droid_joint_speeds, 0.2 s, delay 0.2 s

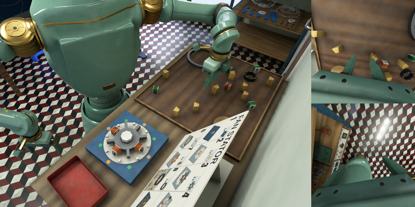R joints 75 83 -122 133 -158 63 -98, 247 -349 664, 0 0 -100, -50 -87 0, 110. L joints 77 70 -54 121 136 -131 -67, 434 342 923, 0 0 -100, -31 95 0, 41. Torso joints 226. Base. Camera 863 -155 1491, -57 33 -75, 48 88 1

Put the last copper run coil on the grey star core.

[0.00, 0.00, 0.00, 0.00, 0.00, 0.00, 0.00, 0.00, -0.19, 0.27, 0.15, -0.32, -0.11, 0.18, -0.67, 0.66, 0.000, 0.000, 0.000, 0.00]
